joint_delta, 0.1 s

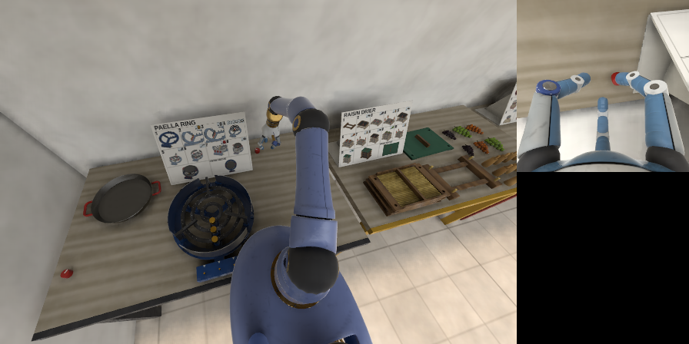R joints 22 64 23 59 -16 55 -58, 681 -89 90, 9 11 -99, 58 80 14, 44, tips 0 -30 147, 26 15 147, -26 15 147. Torso joints 594. Base. Camera 11 132 809, 57 -15 -81, -25 -97 0

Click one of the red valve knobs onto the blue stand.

R463557484419498504535500t500500500i500500500m500500500
